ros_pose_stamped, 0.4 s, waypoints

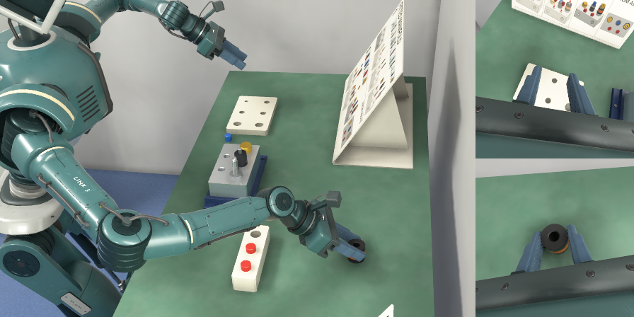R 665 -321 890, 77 1 -64, 1 -100 0, 36. L 468 274 1031, 76 -8 -65, -11 -99 0, 38. Base. Camera 460 -1263 1799, -1 82 -58, 100 -4 -8
right_pose: {position: {x: 0.6648, y: -0.3209, z: 0.8896}, orientation: {x: -0.906, y: -0.004, z: -0.423, w: 0.004}}
right_gripper: {position: 0.0358}
left_pose: {position: {x: 0.4678, y: 0.2742, z: 1.0305}, orientation: {x: 0.906, y: -0.049, z: 0.420, w: 0.022}}
left_gripper: {position: 0.0382}
base: {forward: 0.0000, left: 0.0000, turn_left: 0.000}

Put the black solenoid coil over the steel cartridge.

right_pose: {position: {x: 0.6595, y: -0.3164, z: 0.9015}, orientation: {x: -0.906, y: -0.012, z: -0.422, w: 0.008}}
right_gripper: {position: 0.0241}
